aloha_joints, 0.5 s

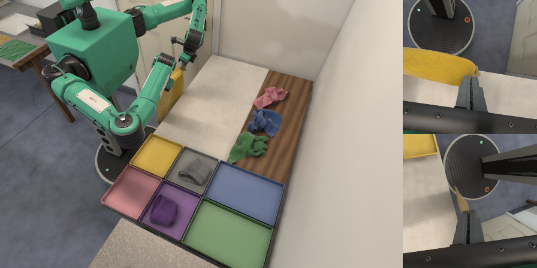R joints 90 17 -88 120 -70 87 13, 326 18 210, -34 0 -94, -94 0 34, 2. L joints 94 63 -94 134 110 -95 -109, 342 257 204, -35 0 -94, 0 100 1, 2. Torso joints 619. Base. Camera 894 -695 1013, -26 56 -79, 91 42 0
[1.645, 1.099, -1.649, 2.334, 1.918, -1.660, -1.896, 0.02, 1.562, 0.299, -1.542, 2.098, -1.226, 1.516, 0.225, 0.02, 0.619, 0.000, 0.000, 0.000]

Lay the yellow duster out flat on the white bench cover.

[1.522, 1.014, -1.692, 2.156, 1.724, -1.579, -2.003, 0.01, 1.476, 0.315, -1.635, 1.938, -1.360, 1.497, 0.040, 0.00, 0.622, 0.000, 0.000, 0.000]
